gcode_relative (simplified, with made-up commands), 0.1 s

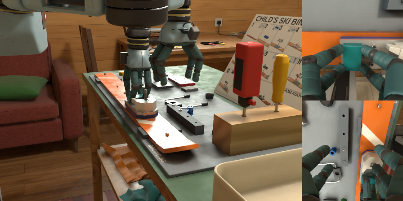R 415 -236 954, 0 0 -100, -100 -5 0, 69, tips 19 -43 131, 19 42 131, -19 42 131, -19 -42 131. L 354 -98 874, -4 2 -100, -1 -100 -2, 23, tips 19 19 129, 19 -20 130, -19 -20 130, -19 19 130. Base. Camera 89 -955 1140, 32 90 -30, 94 -34 0

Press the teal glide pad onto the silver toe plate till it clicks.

T1 G91 G1 X0.0 Y0.0 Z0.0 A0.0 B0.0 C0.0 S69.1
T2 G91 G1 X0.0 Y0.0 Z0.0 A0.0 B0.0 C0.0 S7.7
